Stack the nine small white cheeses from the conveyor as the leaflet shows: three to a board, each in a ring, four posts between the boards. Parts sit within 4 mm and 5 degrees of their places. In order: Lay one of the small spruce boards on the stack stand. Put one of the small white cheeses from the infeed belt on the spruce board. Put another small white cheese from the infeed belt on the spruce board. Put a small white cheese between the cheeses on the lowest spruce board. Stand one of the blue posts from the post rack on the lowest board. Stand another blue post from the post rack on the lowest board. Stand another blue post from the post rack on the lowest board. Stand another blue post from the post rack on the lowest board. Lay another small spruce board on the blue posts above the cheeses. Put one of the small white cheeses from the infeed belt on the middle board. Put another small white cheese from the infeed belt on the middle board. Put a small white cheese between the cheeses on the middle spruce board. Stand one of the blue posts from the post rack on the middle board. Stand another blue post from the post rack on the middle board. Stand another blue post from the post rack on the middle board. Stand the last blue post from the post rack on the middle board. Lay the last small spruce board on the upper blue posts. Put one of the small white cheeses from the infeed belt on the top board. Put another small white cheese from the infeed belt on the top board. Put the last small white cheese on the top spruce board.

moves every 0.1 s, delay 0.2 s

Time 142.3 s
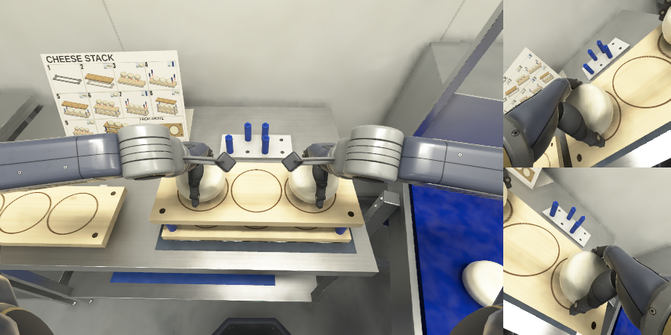C552 R535615331500600497494503600096t515486622i522612621m505608625r488602622l472601604e613556286 L471615332500600497488497401096t516513622i522388621m505391624r488395623l472397603e390556293 E500552

R499508498e499503502 L500508498e501503501
R500508498t497519502i498469507e499502502 L499507498e501501500
R500506498t498509502i499485505m500493501r500497501 L499506499t500491502i499515505m500506501r500504501
Rt500501500i500500501m501500500r500500501 Lt499500500i500500501m500500501r500500501
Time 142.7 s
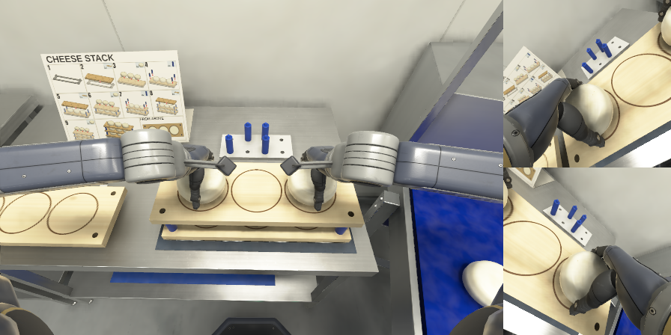C552 R535618331500600497494503600096t515486622i522612621m505608625r488602622l472601604e613558287 L471618332500600496488496401096t516513622i522388621m505391624r488395623l472397603e390557293 E500552

R501504498t500499500i500501499m500501499r500501500l500501499 L500501499t500501500i500499499m500498499r500498499l500499499
Rt500498499i500500499m500502498r500502499l500502499 Lt499501500i500500499m500498498r500498498l500498499
Rt500499500i500501499m500504498r500504498l500504498 L500501498t500501500i500499498m500496497r500497498l500496498
Rt500498499i499503497m500508496r500509496l500510494 Lt500501499i499498497m500492495r500492495l500491494
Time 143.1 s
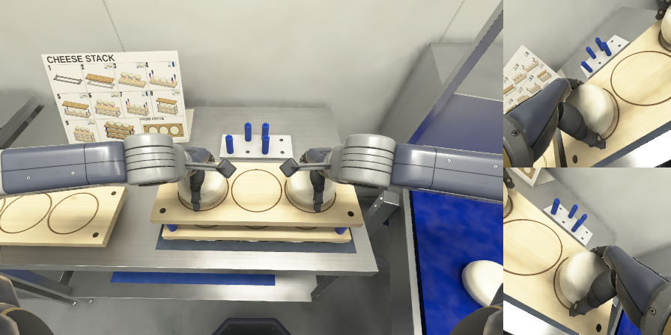C551 R535619332500600497494503600096t515483621i522618618m505609625r488603623l472600604e613558288 L471619333500600496488496401096t516517621i522381618m505390624r488394623l472397603e390558293 E500552

Rt500491494i499509490m499510493r500513493l500513491 Lt500508494i499491490m500489492r500488493l500487490
Rt504491493i499510489m499506495r500511493 Lt503509492i499491489m500494495r500492495
Rt498495495i499508490r500507495l500507494 Lt497504496i500495495m499499499r500494496
Rt499501500i500499500 Lt498498500i500503503
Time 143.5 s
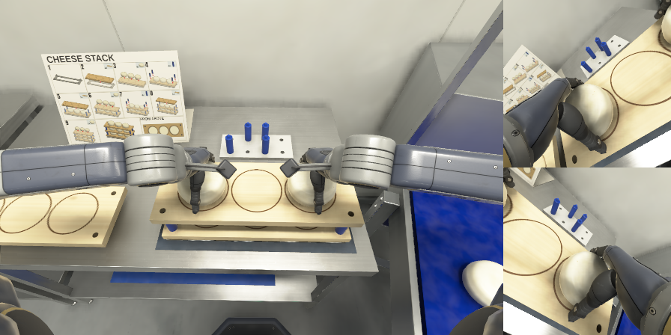C551 R535619332500600497494503600096t515478619i522620617m505615621r488610620l472607601e613558287 L471619332500600497488497401096t516521619i522381618m505384620r488388619l472392600e390558293 E500552

Rt498504502i500493506 Li500507506
Ri500491508 Lt500498501i500507506
Li500504503
hold
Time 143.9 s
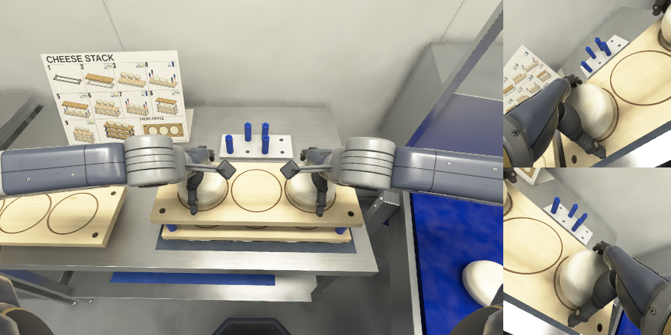C551 R535620331500600497494503600096t515473615i521625611m504619617r488619614l472615594e613559287 L471620332500600497488497401096t515526615i521377613m504381617r488380613l472385594e390558293 E500552

hold
hold
R499488499 L500490499
R502477499 L499479499
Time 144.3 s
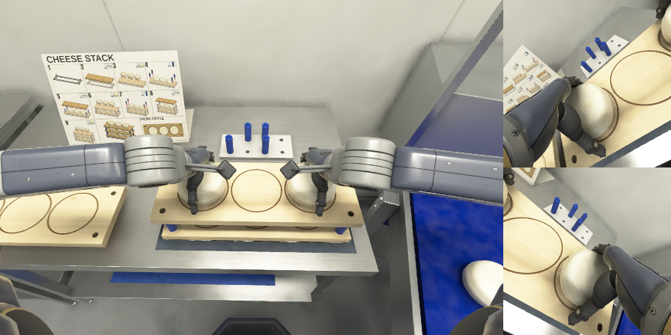C551 R535620331500600497494503600096t515474615i521619616m504619617r488619614l472615594e613559287 L471620332500600497488497401096t515525616i521381616m504381617r488380613l472385594e390558293 E500552

R513474497 L492471501
R523477496500501500500t500496497i500505496m500505496r500506496l498506494e515485474 L484467503e489479483
R525487496500507500500t500495497e512489478 L471472506500503500500
R524497496500513500500l499504496e507497486 L461480509501506500500
